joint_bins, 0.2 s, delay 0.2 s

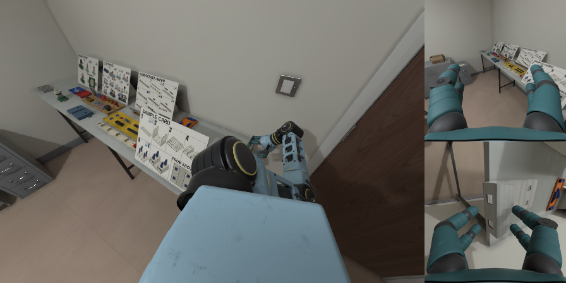R joints -47 5 99 86 -100 87 106, -64 -630 79, 54 -20 -82, 77 -29 57, 54, tips 19 -35 131, 19 35 131, -19 35 131, -19 -35 131. L joints 35 82 -9 134 -73 27 -96, 452 141 517, 62 -78 -7, -78 -62 -6, 112, tips 19 66 131, 19 -66 131, -19 -66 131, -19 66 131. Torso joints 757. Base. Head -80 44. Camera 64 -81 642, 13 -71 -70, -98 -18 0

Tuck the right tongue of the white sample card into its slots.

128 129 125 129 125 126 130 124 128 128 128 128 128 128 128 128 128 128 128 128 128 128 128 128 128 128 128 255 128 128 128 128 128 128 128 128 128 128 128 128 128 128 128 128 128 128
